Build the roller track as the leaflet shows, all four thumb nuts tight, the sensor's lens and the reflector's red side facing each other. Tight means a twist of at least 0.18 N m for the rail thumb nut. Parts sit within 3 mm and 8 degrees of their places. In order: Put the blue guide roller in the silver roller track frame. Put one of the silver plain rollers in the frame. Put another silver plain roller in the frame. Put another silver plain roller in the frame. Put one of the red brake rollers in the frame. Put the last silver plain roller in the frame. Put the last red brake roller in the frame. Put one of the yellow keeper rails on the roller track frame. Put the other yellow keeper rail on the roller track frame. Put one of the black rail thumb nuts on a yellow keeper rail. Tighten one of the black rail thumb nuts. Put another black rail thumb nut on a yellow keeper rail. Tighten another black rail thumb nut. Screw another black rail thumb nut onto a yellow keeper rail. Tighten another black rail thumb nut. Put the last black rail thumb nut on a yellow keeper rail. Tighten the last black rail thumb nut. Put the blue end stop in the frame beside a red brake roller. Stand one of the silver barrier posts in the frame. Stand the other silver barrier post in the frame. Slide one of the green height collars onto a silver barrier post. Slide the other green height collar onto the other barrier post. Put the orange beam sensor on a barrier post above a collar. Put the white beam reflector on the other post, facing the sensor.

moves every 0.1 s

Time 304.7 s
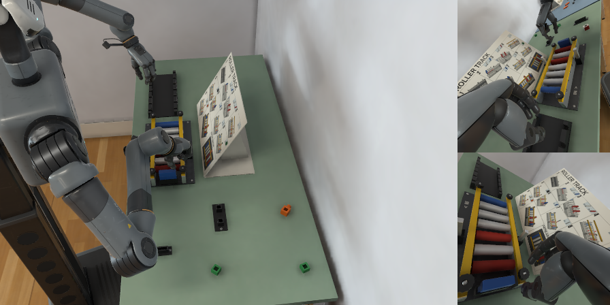C547 R459755482500600501555499583019t517522624i526571625m506544575r487540567e445719374 L414743584500600499420501559024t517473623i525433625m506433625r487460567e334642569

R550500460500511500500e499476465
R550500460500512500500e499475470
R550500460500512500500
R549500460499512500500
R550500460499512499500
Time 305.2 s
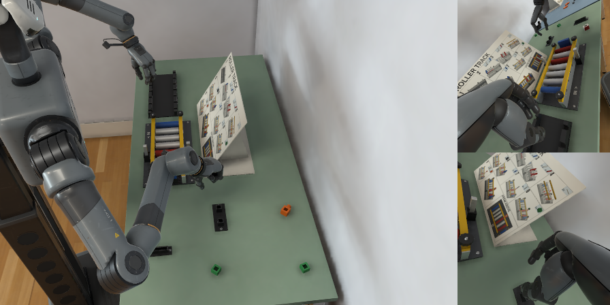C547 R484755462500600501570500571019t517522624i526571625m506544575r487540567e443706357 L414743584500600499420501559024t517473623i525433625m506433625r487460567e334642569

R550500460500512499500
R550500460500512500500
R549500460500512500500
R550500460500512499500
R550500460499512499500e505486495
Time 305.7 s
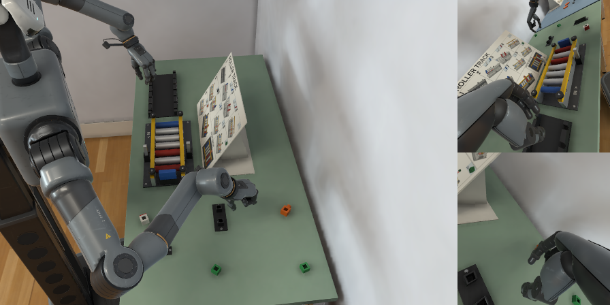C547 R514755438500600501585500552019t517522624i526571625m506544575r487540567e443697351 L414743584500600499420501559024t517473623i525433625m506433625r487460567e334642569

R549501460499512500500
R549503460500511500500
R549506460500511499500
R550508460500512499500
R549509461500512499500
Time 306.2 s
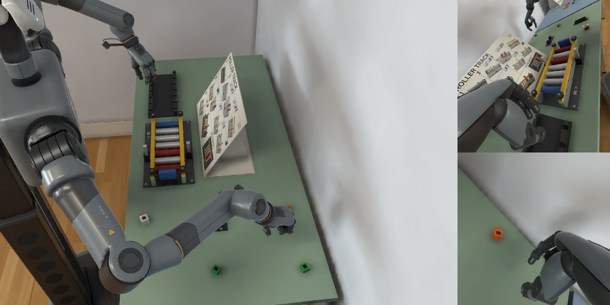C547 R538758419500600501594500534019t517521624i526571625m506544575r487540567e447695352 L414743584500600500420501559024t517473623i525433625m506433625r487460567e334642569

R548511462499512499500
R547513463499512499500
R543517466500511499500
R528526478
R512533491499502500500
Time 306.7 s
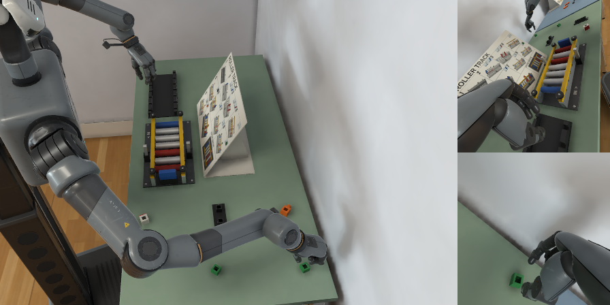C547 R561769400500600501599500516019t517521624i526571625m506544575r487540567e455699363 L414743584500600500420501559024t517473623i525433625m506433625r487460567e334642569

R503528498
R500518500
R499508501500500499500
hold
hold
